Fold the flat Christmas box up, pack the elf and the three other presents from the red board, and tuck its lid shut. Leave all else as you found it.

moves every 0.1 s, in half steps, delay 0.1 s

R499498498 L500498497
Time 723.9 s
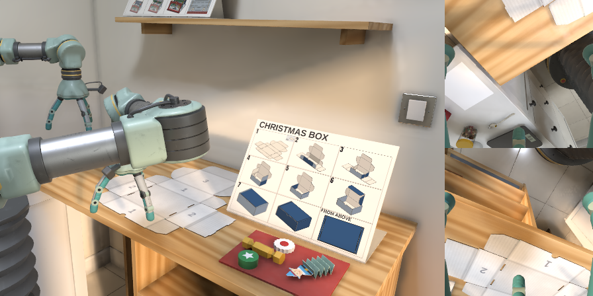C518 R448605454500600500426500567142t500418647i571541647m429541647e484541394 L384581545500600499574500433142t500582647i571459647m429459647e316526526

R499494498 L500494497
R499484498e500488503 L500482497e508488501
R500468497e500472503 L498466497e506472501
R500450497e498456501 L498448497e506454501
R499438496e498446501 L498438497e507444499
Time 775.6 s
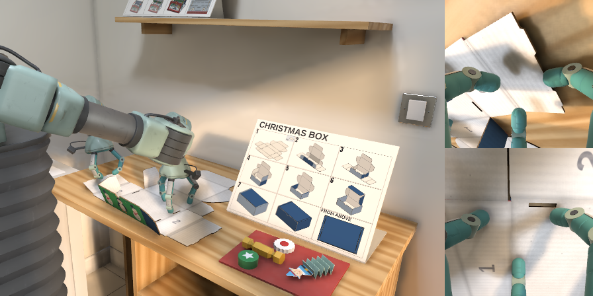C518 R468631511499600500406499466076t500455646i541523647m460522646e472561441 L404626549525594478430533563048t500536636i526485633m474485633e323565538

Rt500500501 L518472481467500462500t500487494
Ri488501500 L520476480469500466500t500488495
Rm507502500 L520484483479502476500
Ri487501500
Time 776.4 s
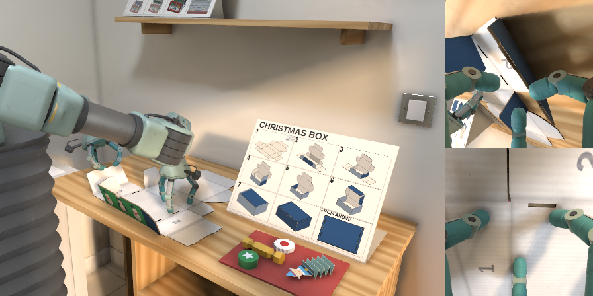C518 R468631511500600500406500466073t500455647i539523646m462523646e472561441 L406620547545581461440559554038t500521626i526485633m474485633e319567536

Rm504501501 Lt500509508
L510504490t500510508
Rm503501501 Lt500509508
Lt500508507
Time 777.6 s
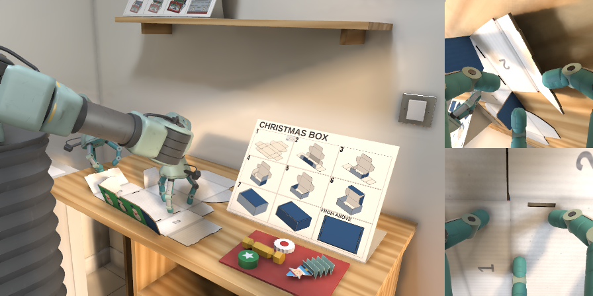C518 R468631511499600500406500466073t500455647i538522647m463522647e472561441 L405619548544582462439558554047t500535634i526485633m474485633e319566537

Ri491500500 L507516492500502500500t500495502
Rm499501501 L507520492499502498500t500496502
L513520488491502492500t500497502
Rt500500499 L523514478485500484500
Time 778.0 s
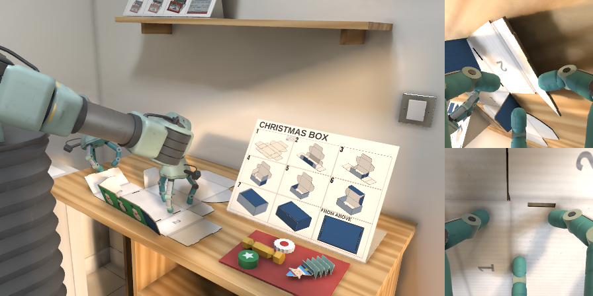C518 R468631511499600500406500466073t500455647i538522647m463522647e472561441 L404621548543583463439556555044t500531634i526485633m474485633e319566537

Ri492500500m498501500 L534508469479500476500
Ri492501500 L543490460480502477500
L529456476486500485500t500501499
Rm498501501 L526432475t500501498
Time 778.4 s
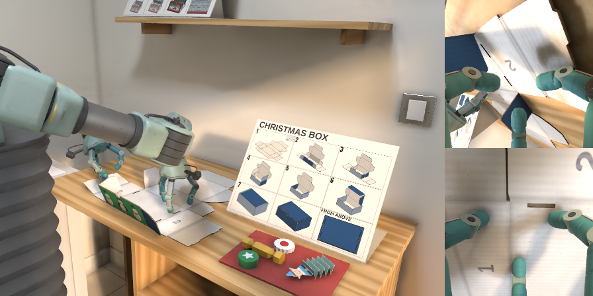C518 R469631511499600500406499466073t500456646i537523646m462523646e473561441 L409622544550574456445567550043t500529635i526485633m474485633e320570534

Rt500499501i494500501 L531424472t500501498
Rm498500501 L540428463499500498500
Rt500499501i494500501 L548434457
Ri495500501 L554444452
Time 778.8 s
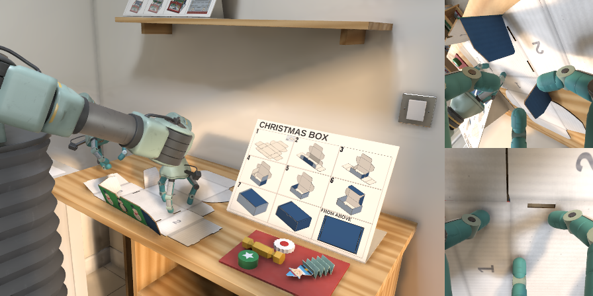C518 R469631511500600500406500466073t500456646i537523646m462523646e472561441 L414610540553571454447570548044t500530633i526485633m474485633e320567536

Rt500498501 L559452448
L561464444
Rm497500502 L562474443
Ri496500502 L564486442
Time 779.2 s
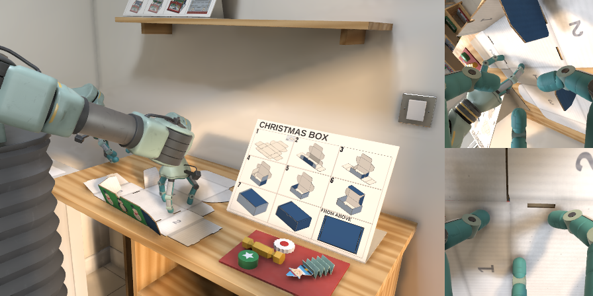C518 R469631511500600500406500466073t500456647i537523646m462523646e472561441 L423602531553571454447570548044t500530633i526485633m474485633e326565538

L567496442
Rt500498500 L556502451
Ri497500501m496500501 L534502469
L497498502
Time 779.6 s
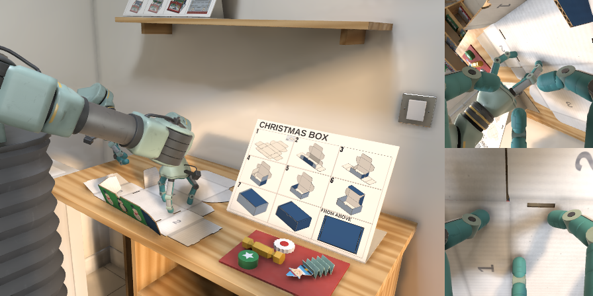C518 R469631511500600500406500466072t500455647i537522647m462522647e472561441 L434601522553571453447571548044t500530633i526485633m474485633e335567537

L457496540
Ri498501501 L426500568
L412512579
Rm495501501 L410528577
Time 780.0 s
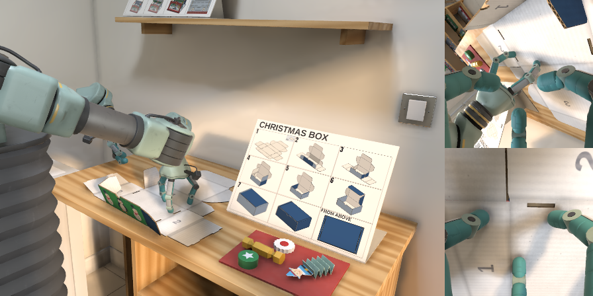C518 R468631511499600500406499466073t500455647i538522646m462522647e472561441 L430600526553571454447570548044t500530633i526485633m474485633e331566537

Ri499501501 L415548574
L428550564
Rm494501501 L441536554
L460516537
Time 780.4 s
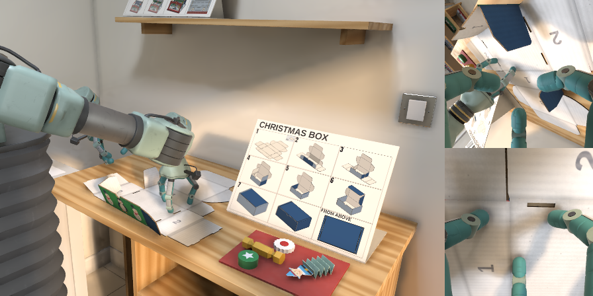C518 R468631511499600500406500466073t500455647i538522646m462522646e472561441 L415607538553571453448571547044t500530633i526485633m474485633e320566537

L480504520
Ri500502501m493501501
Ri500502501
Ri500502502
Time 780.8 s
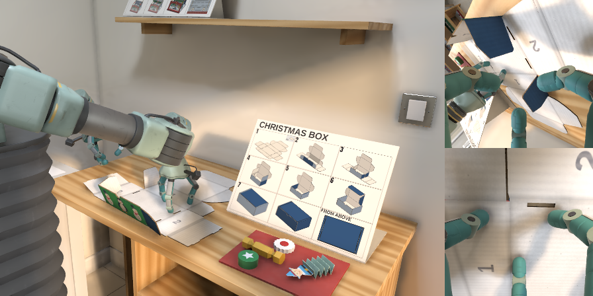C518 R468631511500600500406500466073t500455647i538522646m462522646e472561441 L410609543553571453448571548044t500530633i526485633m474485633e317566537

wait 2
Ri501502502m492501501 L500498500
Rm492501502 L501498502
hold
Ri502502502
Rm491501501
